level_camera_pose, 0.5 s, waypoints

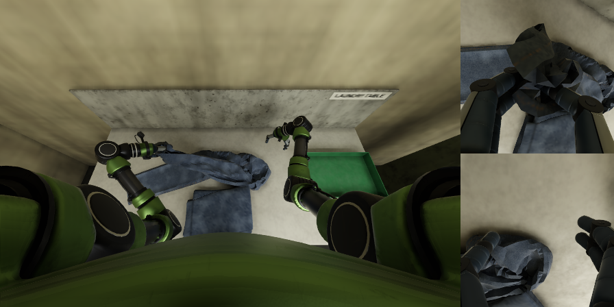R 288 842 493, 0 100 0, 94 0 -35, 99, tips 0 -59 146, 12 58 147, -12 57 147. L -348 693 361, 18 90 39, 94 -27 19, 1, tips 0 8 142, 12 -11 145, -12 -9 144. Base. Head 0 63. Camera 985, 0 89 45, 100 0 0
R572710373500600500594500465099t500500500i500500500m500500500 L413673340518590539594473519001t500500500i500500500m500500500 B500500500 E500500

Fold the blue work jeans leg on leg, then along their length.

L420647351523576560595469503000t500484492i500515493m500513494
